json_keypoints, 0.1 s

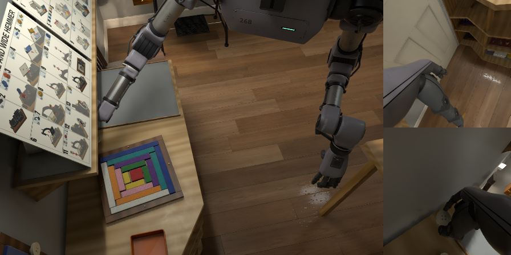R 316 -685 867, 24 -11 -97, -54 -84 -3, 21, tips 15 22 124, 23 71 126, 5 44 67, -11 40 60, -27 38 54. L 223 299 915, -39 0 -92, -92 -1 39, 96, tips 15 12 123, 26 -105 124, 5 -106 125, -16 -106 122, -40 -102 103. Base. Camera 823 38 1881, -53 -20 -82, -33 95 -3
{"right": {"points": [287.8, -671.6, 983.0, 327.0, -667.9, 867.9, 305.2, -702.0, 866.5], "thumb": [14.6, 21.7, 124.4], "index": [22.6, 70.8, 125.8], "middle": [5.0, 43.7, 67.2], "ring": [-11.5, 40.4, 59.5], "little": [-27.1, 37.5, 54.4]}, "left": {"points": [269.5, 299.4, 1026.1, 169.8, 298.4, 937.7, 276.8, 299.6, 893.0], "thumb": [15.0, 12.0, 123.1], "index": [25.9, -105.4, 124.4], "middle": [5.0, -106.2, 125.3], "ring": [-16.1, -106.3, 121.7], "little": [-39.7, -102.0, 103.2]}, "base": [0.0, 0.0, 0.000]}

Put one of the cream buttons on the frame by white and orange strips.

{"right": {"points": [319.5, -640.3, 983.0, 354.9, -637.2, 867.6, 344.4, -661.0, 866.7], "thumb": [15.5, 28.7, 122.7], "index": [22.6, 63.1, 124.4], "middle": [5.0, 43.7, 66.1], "ring": [-11.5, 41.3, 57.5], "little": [-27.1, 38.5, 53.0]}, "left": {"points": [269.7, 299.6, 1026.2, 170.0, 298.6, 937.8, 277.0, 299.8, 893.2]}}
